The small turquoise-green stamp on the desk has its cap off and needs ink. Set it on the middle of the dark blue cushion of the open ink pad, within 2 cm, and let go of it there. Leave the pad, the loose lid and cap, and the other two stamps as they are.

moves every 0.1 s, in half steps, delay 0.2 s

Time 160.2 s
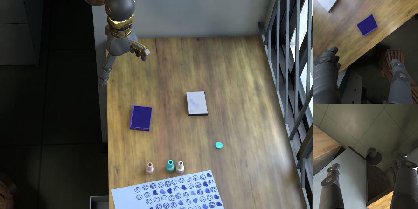C553 R419814315500600500566500575126t500425645i523574647m500574647r477574647e355740370 L485789500500600500434500425126t500576645i523426647m500426647r477426647e434724568

hold
Li500498499r500498499
Li500490495r500490495
Li500486493r500486493
Li500480489r500480489
Li500485491r500485491
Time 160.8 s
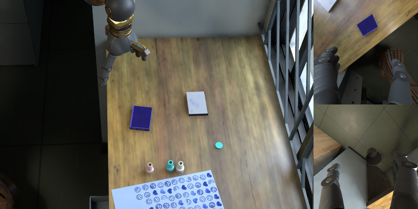C553 R419814315500600500566500575126t500425645i523574647m500574647r477574647e355740370 L485789500500600500434500425126t500576645i523423645m500426647r477423645e434724568

Li500487491r500487491
Li500491493r500491493
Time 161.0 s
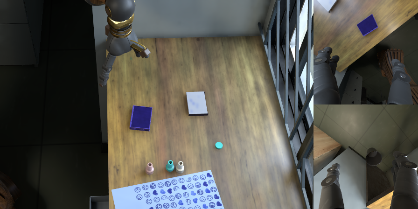C553 R419814315500600500566500575126t500425645i523574647m500574647r477574647e355740370 L485789500500600500434500425126t500576645i523412640m500426647r477412640e434724568

hold
Lt500499500m500501500
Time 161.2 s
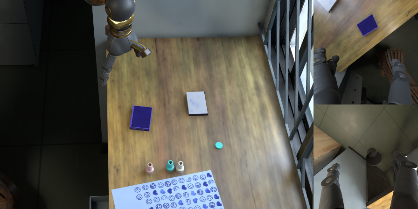C553 R419814315500600500566500575126t500425645i523574647m500574647r477574647e355740370 L485789500500600500434500425126t500576645i523403634m500426647r477403634e434724568

L506502487497500498500t500491500m500509500
L516508467495500494500t500488500m500512500
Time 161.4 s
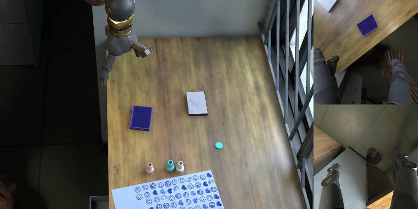C553 R419814315500600500566500575126t500425645i523574647m500574647r477574647e355740370 L485789500500600500434500425126t500576645i523398630m500426647r477398630e434724568

L529514445491500489500t500489500m500511500
L541520424487500484500t500491499m500511499
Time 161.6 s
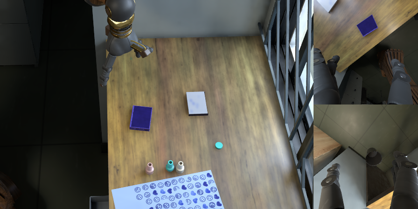C553 R419814315500600500566500575126t500425645i523574647m500574647r477574647e355740370 L486789499501600499434500425126t500573645i523398630m500429647r477398630e433725568

L545524414484500481500t500493500m500511500
L542526412485500480500t500494500m500511500
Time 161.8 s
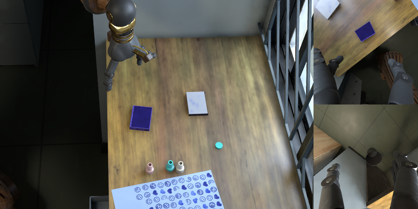C553 R419814315500600500566500575126t500425645i523574647m500574647r477574647e355740370 L489791493504600496434500425110t500565645i523398630m500438647r477398630e432735562

L544528413485500480500t500494500m500512500
L546530413482500480500t500493499m500512500
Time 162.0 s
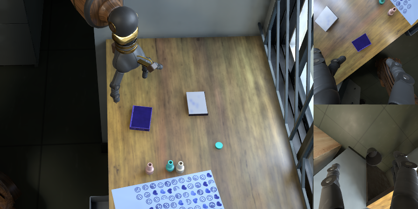C553 R419814315500600500566500575126t500425645i523574647m500574647r477574647e355740370 L494793484511599490434499425099t500561645i523398630m500444647r477398630e430746552

L547530416482500480500t500492499m500512500
L549530417485498480500t500492500m500512500
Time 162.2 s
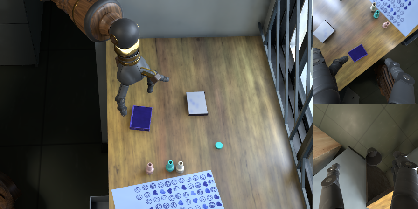C553 R419814315500600500566500575126t500425645i523574647m500574647r477574647e355740370 L499796474518597484434500425089t500558646i523398630m500451647r477398630e428753542

L549536420485498480500t500491500m500512500
L547546423483500479500t500491500m500510500
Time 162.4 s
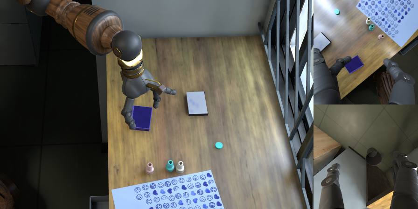C553 R419814315500600500566500575126t500425645i523574647m500574647r477574647e355740370 L505800464524595478434499425078t500553645i523398630m500458647r477398630e427758533

L539544437487500481500t500490500m500505500
R499498502 L526534452489500485500t500491500m500504500
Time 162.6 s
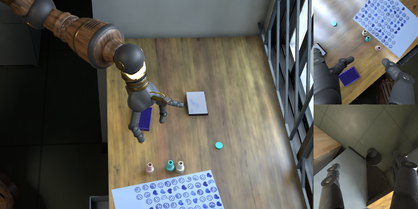C553 R419814315500600500566500575126t500425645i523574647m500574647r477574647e355740370 L510804455530591473434500425067t500549645i523398630m500465647r477398630e426762524

L514522473492500490500t500489500
Lt500488500
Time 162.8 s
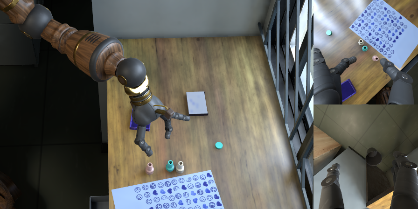C553 R419814315500600500566500575126t500425645i523574647m500574647r477574647e355740370 L515809448536588468434500425057t500544645i523398630m500470647r477398630e424764517

L502500501t500496499m500507498
Lt500489497i500502502m500520494r500502502
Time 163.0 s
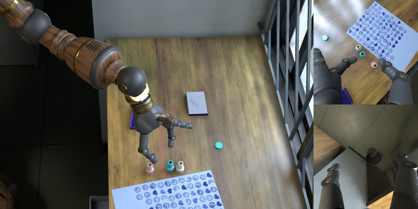C553 R419814315500600500566500575126t500425645i523574647m500574647r477574647e355740371 L516811444539585466434500425050t500539645i523398630m500471647r477398630e424765514

Lt500497499i500500499m500503499r500500499
L504506501t500490498i500501501m500509498r500501501
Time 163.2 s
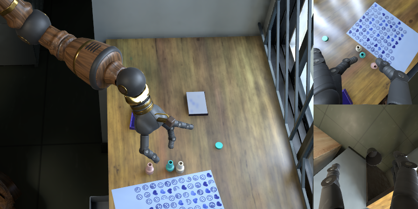C553 R419814315500600500566500575126t500425645i523574647m500574647r477574647e355740371 L517811444540585465434501425042t500533645i523398630m500473646r477398630e423765514

L512516504t500500501i500498498m500492503r500498498
L515528503t500495500i500499499m500505500r500499499
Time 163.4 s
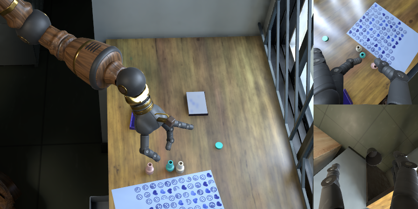C553 R419814315500600500566500575126t500425645i523574647m500574647r477574647e355740371 L517811444540585465434501425028t500529644i523399631m500484643r477399631e423765514

L515536503t500500501i500497497m500492502r500497497
L513540502t500500501
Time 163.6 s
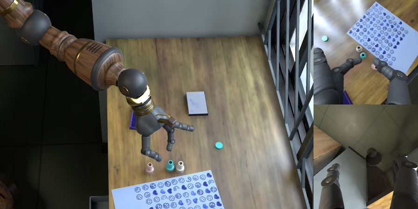C553 R419814315500600500566500575126t500425645i523574647m500574647r477574647e355740371 L518813444540585466434501425026t500526643i523400632m500483644r477400632e424764513

L513542499
L510536497i500496496r500496496
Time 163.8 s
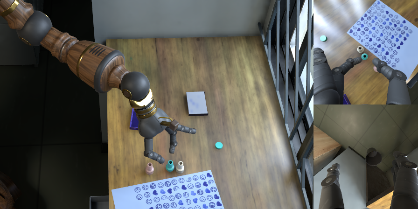C553 R419814315500600500566500575126t500425645i523574647m500574647r477574647e355740371 L520817445540585465434500425026t500526644i523401632m500482645r477401632e425764512

L504524498
L501510498i500497498r500497498
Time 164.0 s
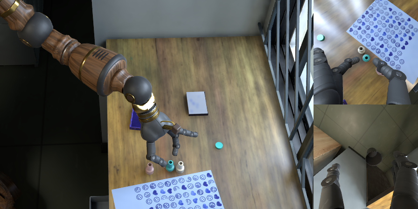C553 R419814315500600500566500575126t500425645i523574647m500574647r477574647e355740371 L521822444540585465434500425033t500527645i523400632m500476646r477400632e425764510

L500502500
Li500497497r500497497
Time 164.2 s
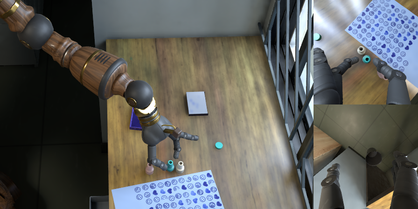C553 R419814315500600500566500575126t500425645i523574647m500574647r477574647e355740371 L522825444540585465434500425034t500527645i523400632m500475646r477400632e426763508

hold
Li500499499r500499499
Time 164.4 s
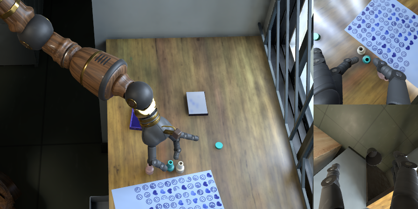C553 R419814315500600500566500575126t500425645i523574647m500574647r477574647e355740371 L522826444540585465434501425034t500527645i523399631m500475646r477399631e426763508

L500502500t500495500m500504500
L498506499
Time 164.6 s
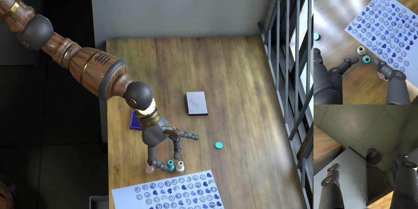C553 R419814315500600500566500575126t500425645i523574647m500574647r477574647e355740371 L522825444540585465434501425034t500527645i523398629m500475646r477398629e426763508

hold
L498502499t500495500m500504500
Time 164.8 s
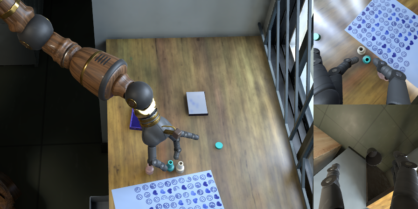C553 R419814315500600500566500575126t500425645i523574647m500574647r477574647e355740371 L522826444540585466434501425033t500526645i523397629m500476646r477397629e426763508

Lt500495500m500504500
Lm500504500
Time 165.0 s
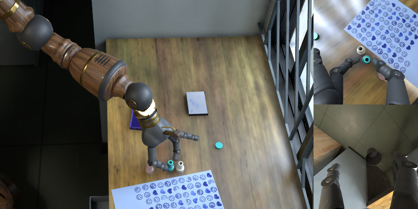C553 R419814315500600500566500575126t500425645i523574647m500574647r477574647e355740371 L522826444540585466434501425027t500523645i523397629m500479646r477397629e426764507

Lt500495500m500504500
Lt500496500m500504500
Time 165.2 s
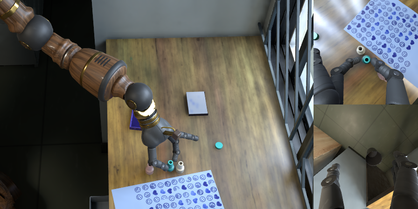C553 R419814315500600500566500575126t500425645i523574647m500574647r477574647e355740371 L522827444540585466434501425022t500520645i523397629m500481646r477397629e426764507

Lt500496500m500504500
Lt500496500m500504500
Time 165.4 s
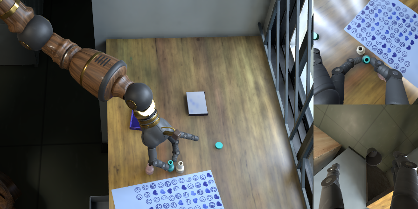C553 R419814315500600500566500575126t500425645i523574647m500574647r477574647e355740371 L522827444540585466434501425018t500518645i523397629m500483646r477397629e426764507

Lt500496500m500504500
Lt500499499i500501501m500503499r500501501
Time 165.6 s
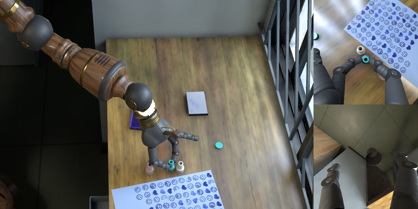C553 R419814315500600500566500575126t500425645i523574647m500574647r477574647e355740371 L522827444540585466434501425013t500516645i523397629m500485646r477397629e426764507

L500492500t500498499i500505504m500505498r500505504
L502484501t500496498i500506505m500507497r500506505
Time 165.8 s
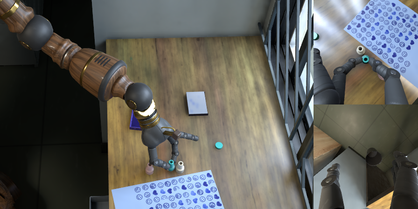C553 R419814315500600500566500575126t500425645i523574647m500574647r477574647e355740371 L522827444540585465434501425011t500515645i523397629m500486647r477397629e426764507

L500468500i500506505m500506498r500506505
L497454500i500506505r500506505
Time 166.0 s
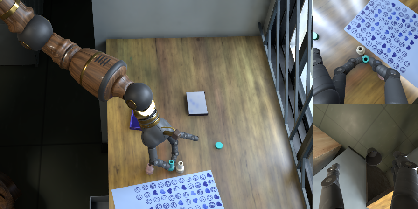C553 R419814315500600500566500575126t500425645i523574647m500574647r477574647e355740371 L522826444540585466434501425011t500515645i523399630m500486646r477399630e426764508

L497450500t500495499i500506505r500506505
L502458501i500506504m500506498r500506504
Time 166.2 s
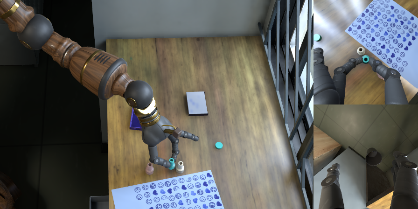C553 R419814315500600500566500575126t500425645i523574647m500574647r477574647e355740371 L522823444540585466434501425010t500515645i523403633m500487646r477403633e426763508

L503474500i500503502r500503502
L503488500m500507498
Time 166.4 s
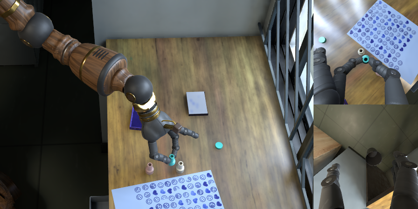C553 R419814315500600500566500575126t500425645i523574647m500574647r477574647e355740371 L522817444540585466434501425010t500514645i523406636m500487646r477406636e426763510

Li500502501r500502501
hold
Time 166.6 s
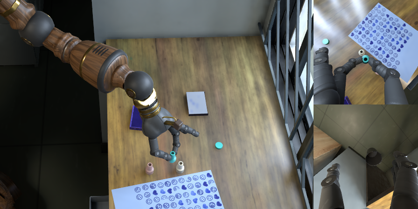C553 R419814315500600500566500575126t500425645i523574647m500574647r477574647e355740371 L522814444540585466434501425010t500514645i523409638m500487646r477409638e426763511

L499498502
L492498511500498500500i500503501r500503501
